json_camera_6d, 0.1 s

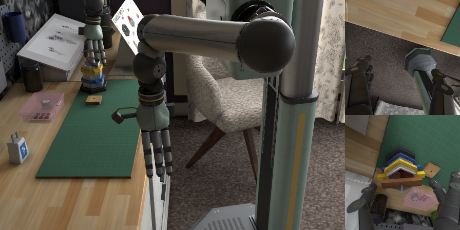R -341 -237 1876, -13 91 39, 47 40 -79, 117, tips 0 -68 145, 23 100 132, 0 67 147, -23 101 130. L -44 94 1120, 4 87 49, -17 -47 86, 126, tips 0 76 145, 23 -74 147, 0 -74 147, -23 -74 147. Base. Camera 841, -3 -87 -49
{"right": {"position": [-0.341, -0.237, 1.876], "rotation": [0.876, -0.081, 0.476, 0.466, 0.400, -0.789], "gripper": 0.117, "thumb": [0.000, -0.068, 0.145], "index": [0.023, 0.100, 0.132], "middle": [0.000, 0.067, 0.147], "ring": [-0.023, 0.101, 0.130]}, "left": {"position": [-0.044, 0.094, 1.120], "rotation": [-0.985, 0.113, -0.128, -0.167, -0.474, 0.864], "gripper": 0.126, "thumb": [0.000, 0.076, 0.145], "index": [0.023, -0.074, 0.147], "middle": [0.000, -0.074, 0.147], "ring": [-0.023, -0.074, 0.147]}, "base": [0.000, 0.000, 0.000]}

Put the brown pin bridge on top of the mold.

{"right": {"position": [-0.341, -0.248, 1.869], "rotation": [0.876, -0.082, 0.476, 0.466, 0.399, -0.789], "gripper": 0.126, "thumb": [0.000, -0.074, 0.145], "index": [0.023, 0.102, 0.130], "middle": [0.000, 0.073, 0.147], "ring": [-0.023, 0.103, 0.129]}, "left": {"position": [-0.043, 0.094, 1.120], "rotation": [-0.985, 0.112, -0.129, -0.167, -0.475, 0.864], "gripper": 0.126, "thumb": [0.000, 0.076, 0.145], "index": [0.023, -0.074, 0.147], "middle": [0.000, -0.074, 0.147], "ring": [-0.023, -0.074, 0.147]}, "base": [0.000, 0.000, 0.000]}
